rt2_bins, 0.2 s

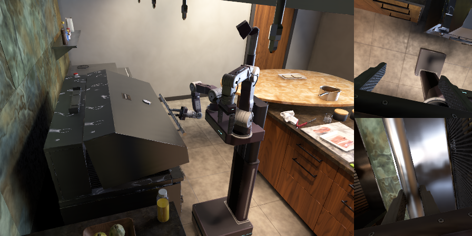R 364 -424 1143, 97 1 25, 25 0 -97, 29. L 261 331 1407, 0 0 -100, 0 -100 0, 110. Camera 855 1370 2082, -26 -84 -47, -96 29 1

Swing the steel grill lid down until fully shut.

0 129 128 124 128 128 128 198 128 128 128 128 128 128 0
